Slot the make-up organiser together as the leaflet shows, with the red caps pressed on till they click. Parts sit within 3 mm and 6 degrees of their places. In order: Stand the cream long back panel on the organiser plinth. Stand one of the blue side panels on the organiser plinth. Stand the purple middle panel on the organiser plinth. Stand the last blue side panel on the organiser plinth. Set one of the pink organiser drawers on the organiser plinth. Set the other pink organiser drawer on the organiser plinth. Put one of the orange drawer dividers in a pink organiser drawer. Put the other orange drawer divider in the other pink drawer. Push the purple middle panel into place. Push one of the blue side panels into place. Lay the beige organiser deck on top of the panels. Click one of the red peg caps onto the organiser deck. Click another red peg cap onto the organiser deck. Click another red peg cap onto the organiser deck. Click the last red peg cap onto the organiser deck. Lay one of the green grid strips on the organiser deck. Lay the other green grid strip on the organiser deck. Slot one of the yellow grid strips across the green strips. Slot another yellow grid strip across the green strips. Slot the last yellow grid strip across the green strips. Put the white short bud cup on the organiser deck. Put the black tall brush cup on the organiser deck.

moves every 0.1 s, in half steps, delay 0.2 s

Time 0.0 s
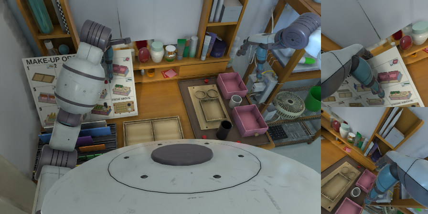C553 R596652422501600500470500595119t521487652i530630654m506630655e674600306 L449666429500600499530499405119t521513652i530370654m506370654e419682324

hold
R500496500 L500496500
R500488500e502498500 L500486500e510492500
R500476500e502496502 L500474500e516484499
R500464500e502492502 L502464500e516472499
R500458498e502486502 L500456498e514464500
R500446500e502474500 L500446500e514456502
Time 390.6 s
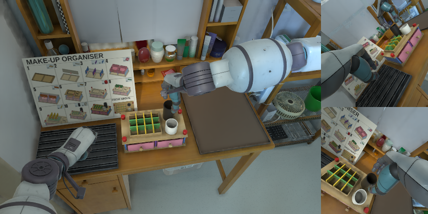C553 R518665382498600499471500596057t521519653i534596655m509596655e643595378 L444681341497591541466538414002t521458653i524425655m509446593e459593199

R601506463520470501500e604488518
R603514461520470501500e605494511
R601518463518470501500e606498505
R601524463519470503500t500499500i500501500m500501500e611500500
R601528463517470505500t500496500i500504500m500504500e614504494
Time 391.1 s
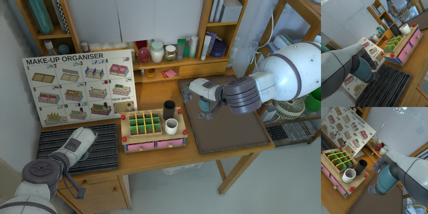C553 R540664375495599516450484585058t521519653i534597655m509597655e664592382 L445681341497591541466538414002t521458653i524425655m509446593e459593199

R599528464517470505500t500492500i500508500m500508500e617506485 L500498500
R592532467515472506500t501490500i500510500m500510500e610510478
R579534473513476506500t501489500i500511500m500511500e599512476
R556534481511482504500t500489500i500511500m500511500e571512478
R533528489507488503500t500489500i500511500m500510500e544510485
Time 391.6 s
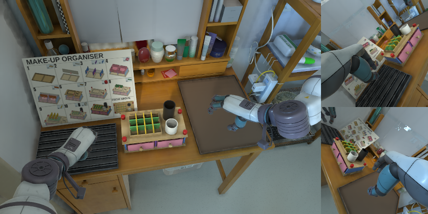C553 R565670366484594530430468564072t521512653i534604655m509604655e693593380 L445680341497591541466538414002t521458653i524425655m509446593e459592199

R514516496502494502500
hold
hold
hold
hold
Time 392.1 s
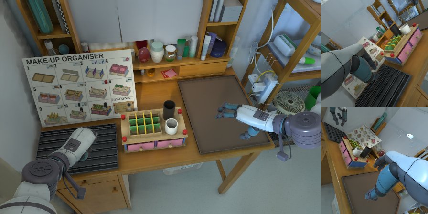C553 R573675363479592533425462555099t521498653i534618655m509617655e704595376 L444681341497591541466538414002t521458653i524425655m509446593e459592199

hold
hold
Le505516495
Le511528490
L502502500e511532490
Le511532492
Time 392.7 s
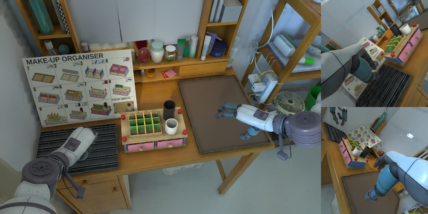C553 R573675363479592533426463555100t521498653i534618655m509618655e704595376 L444681341497591541466538414002t521458653i524425655m509446593e459593198

Le513534492
Le515536492
Le517542491
Le519546493
Le521546493
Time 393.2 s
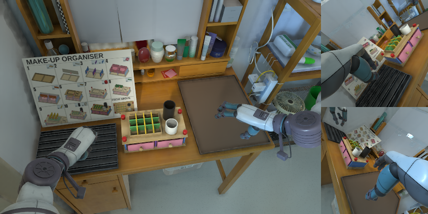C553 R573676363479592533426463555100t521498653i534618655m509618655e704595376 L445681341498591541466538414002t521458653i524425655m509446593e464605195

Le525550494
Le528556497
Le530558499
Le533562503
L500500500e537566506
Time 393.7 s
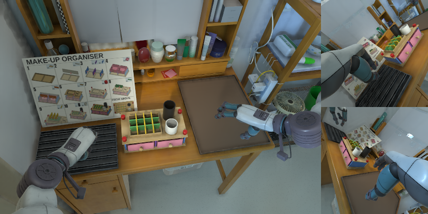C553 R573675363479592533426463555100t521498653i534618655m509618655e704595376 L445681341497591541466538414002t521458653i524425655m509446593e469616194

Le538562510
hold
Le509514505
L498500500
hold
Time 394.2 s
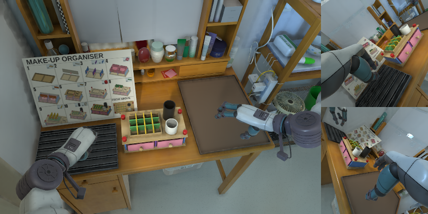C553 R573675363479592533426463555100t521498653i534618655m509618655e704595376 L445681341497591541466538414002t521458653i524425655m509446593e478630195

hold
L506492501t500502500i500498500
L514484502t500506500i499495500
L519478503t500509500i499491500
L517478503t500511500i498489500
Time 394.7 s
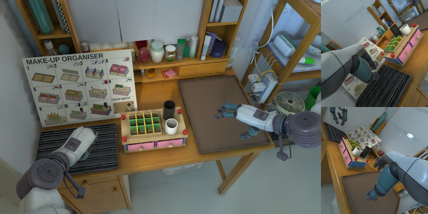C553 R573675363479592533426463555100t521498653i534618655m509618655e704595376 L445680341497591541466538414003t521459653i524425655m509446593e478631195

L515480504t500511500i498489500
L512484502t500512500i498489500
L508492501t500512500i499489500
Lt500512500i499489500
L500500500t501512500i500489500
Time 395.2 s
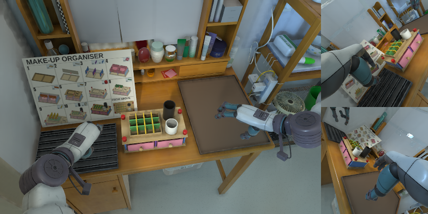C553 R573675363479592533426463555100t521498653i534618655m509618655e704595376 L449675341497591541466537414027t521475653i522409655m509446593e476628193

Lt500511500i500489500
Lt500511500i500489500
Lt500511500i500489500
Lt500511500i500489500
hold
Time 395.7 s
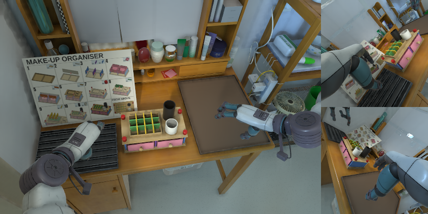C553 R573675363479592533426463555100t521498653i534618655m509618655e704595376 L449674341497591541466538414056t521494654i521389655m509446593e476628193

hold
hold
hold
hold
hold
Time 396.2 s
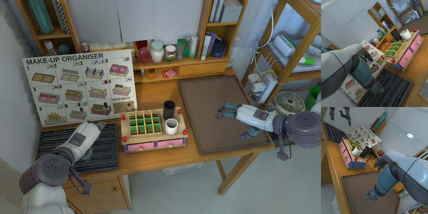C553 R573675363479592533426463555100t521498653i534618655m509618655e704595376 L449674341497591541466538414068t521502653i521382655m509446593e476628193

hold
hold
hold
hold
